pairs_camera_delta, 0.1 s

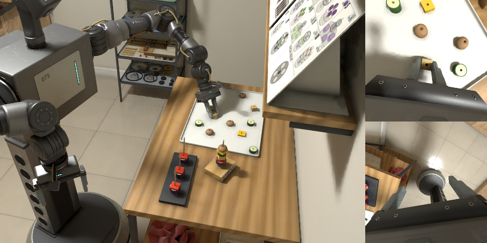R -346 212 1036, -3 77 63, -89 26 -36, 110. L 147 -38 1677, 30 94 20, -81 35 -46, 27. Base. Camera 1053, 3 -77 -63

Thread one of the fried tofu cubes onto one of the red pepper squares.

L: position x=+0 y=+0 z=+0 grip=-27 | base forward=+0 left=+0 turn_left=+0.0
